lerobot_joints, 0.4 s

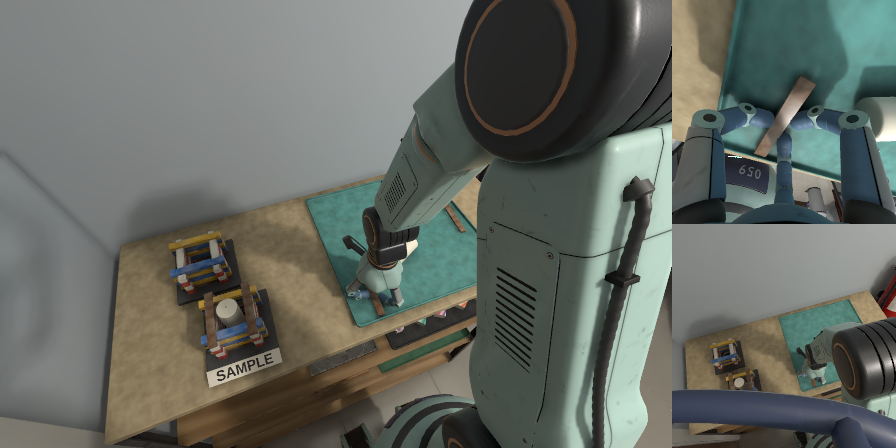R joints 3 15 139 1 18 93, 300 -16 898, 0 0 -100, -12 -99 0, 21, tips 0 -21 132, 14 8 132, -16 10 132. Torso joints 287. Base. Head -22 51. Camera 43 182 1533, 59 -23 -77, -37 -93 0
{"j1.pos": 2.9, "j2.pos": 15.2, "j3.pos": 139.3, "j4.pos": 0.8, "j5.pos": 18.4, "j6.pos": 93.0, "grip.pos": 15, "thumb_x.pos": 0.0, "thumb_y.pos": -20.9, "thumb_z.pos": 132.3, "index_x.pos": 13.8, "index_y.pos": 8.5, "index_z.pos": 132.3, "middle_x.pos": -16.3, "middle_y.pos": 9.8, "middle_z.pos": 132.1, "t1.pos": 287.0, "forward.pos": 0.0, "left.pos": 0.0, "turn_left.pos": 0.0, "pan.pos": -21.7, "tilt.pos": 50.8}

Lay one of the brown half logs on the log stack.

{"j1.pos": 3.0, "j2.pos": 14.6, "j3.pos": 139.3, "j4.pos": 0.7, "j5.pos": 19.1, "j6.pos": 93.0, "grip.pos": 2, "thumb_x.pos": 0.0, "thumb_y.pos": -16.8, "thumb_z.pos": 130.5, "index_x.pos": 11.9, "index_y.pos": 6.5, "index_z.pos": 130.5, "middle_x.pos": -12.2, "middle_y.pos": 6.0, "middle_z.pos": 130.4, "t1.pos": 287.0, "forward.pos": -0.2, "left.pos": 0.1, "turn_left.pos": 0.0, "pan.pos": -21.6, "tilt.pos": 50.7}
